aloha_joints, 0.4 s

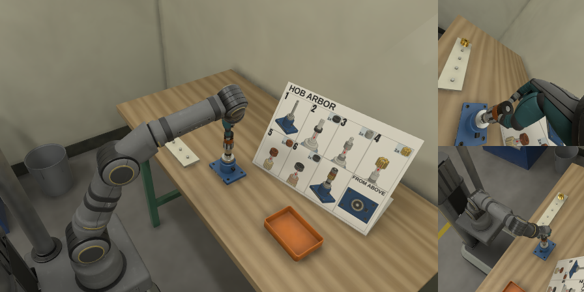R joints 9 21 -2 57 32 82 -59, 536 18 164, 1 0 -100, 65 76 1, 15, tips 13 20 104, 13 57 105, 6 37 53. Torso joints 349. Base. Camera 60 -607 781, 44 62 -65, 82 -57 1
[0.149, 0.363, -0.032, 0.994, 0.566, 1.433, -1.028, 0.18, 0.013, 0.020, 0.104, 0.013, 0.057, 0.105, 0.006, 0.037, 0.053, 0.349, 0.000, 0.000, 0.000]

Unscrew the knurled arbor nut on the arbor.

[0.147, 0.362, -0.032, 0.993, 0.564, 1.433, -1.025, 0.29, 0.013, 0.014, 0.104, 0.012, 0.062, 0.106, 0.006, 0.037, 0.053, 0.349, 0.000, 0.000, 0.000]
